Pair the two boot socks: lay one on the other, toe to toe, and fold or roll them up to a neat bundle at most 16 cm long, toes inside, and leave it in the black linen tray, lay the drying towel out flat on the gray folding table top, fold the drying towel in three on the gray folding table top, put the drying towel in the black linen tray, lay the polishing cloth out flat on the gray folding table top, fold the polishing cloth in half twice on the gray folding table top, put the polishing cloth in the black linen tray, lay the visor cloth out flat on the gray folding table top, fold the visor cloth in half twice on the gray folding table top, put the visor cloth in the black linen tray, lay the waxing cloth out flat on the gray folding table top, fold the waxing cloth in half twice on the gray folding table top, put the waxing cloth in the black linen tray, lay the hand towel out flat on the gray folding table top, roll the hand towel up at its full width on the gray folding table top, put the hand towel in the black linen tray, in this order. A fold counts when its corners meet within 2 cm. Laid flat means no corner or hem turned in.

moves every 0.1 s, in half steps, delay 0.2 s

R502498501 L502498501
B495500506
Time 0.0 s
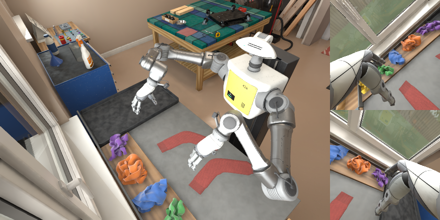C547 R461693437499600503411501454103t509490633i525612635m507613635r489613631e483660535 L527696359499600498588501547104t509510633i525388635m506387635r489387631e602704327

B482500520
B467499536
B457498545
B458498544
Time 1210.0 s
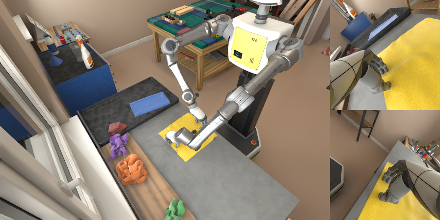C547 R543764464498600498564500423038t514524634i525578636m507579635r489579631e497654538 L496762425498600501564502423031t515474633i524427635m506425635r489430632e582669422

hold
Ri500502500 Lt500501501
Rt500497500
Ri501501500
R502504501t499497501i501501501 L508506503500500500500r500501500
R502506501t500500501r500498500 L508506503502500501500t500501500i501499500m500501500
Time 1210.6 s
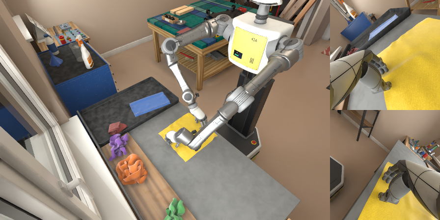C547 R543765464498600498564500423039t514524634i525580635m507579635r489579631e497654538 L496762425498600501564502423031t515474634i524427635m506425635r489430632e582669422

Rt500506500i500497500m500499500r500496500
Rt501510498i499495499m500497499r500495500
Rt501508499m500497500r500496500 L506504502
R503504502t500503499i500498499r500497500
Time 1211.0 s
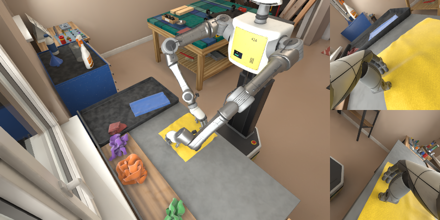C547 R543764464498600498564500423038t514524634i525579636m507579635r489577631e497654538 L496762425497600501564503423031t515474634i525426635m506426635r489431632e582669421

Ri500499500
Rt499498500m500499500r500498500
Rt499497501i500501501
hold
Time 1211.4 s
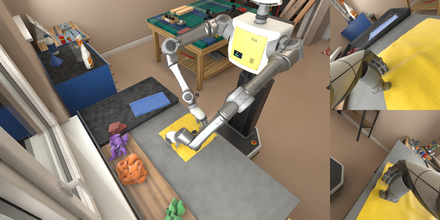C547 R543765464498600498564500423029t515531633i525576634m507576635r489573631e497654538 L496762425497600501564502423031t515474634i525426635m506426635r489431632e582669421

hold
R500504503t500502500i500499500m500499500 L508506503t500497500i500502500m500501500
Rt500507499i500496500m500497500r500499500 Lt500492499i499504500m500502500
R500506503t500507499 Lt501491498i499505499
Rt500507498i500495499 L506504502t501491498i499504499m500502499r500501500
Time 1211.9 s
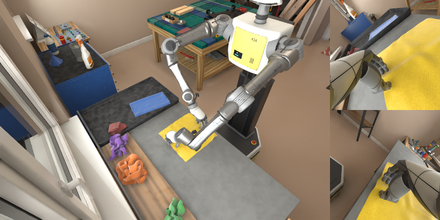C547 R543765464498600498564500423029t515530633i524575635m507575635r489571631e497654538 L496762425497600501564502423030t515473634i525427635m506426635r489431632e582669421

Rt500505499i500495499m500497500r500498500 L506504502t500494499i500504500m500503500r500502500
Rt500503499 L506504502t499497500m500502500
Rt499502500r500498500 Lt499498500i500502500
Rt499502500i500498500m500498500r500498500 L507506500t499497500i500503500m500502500r500502500
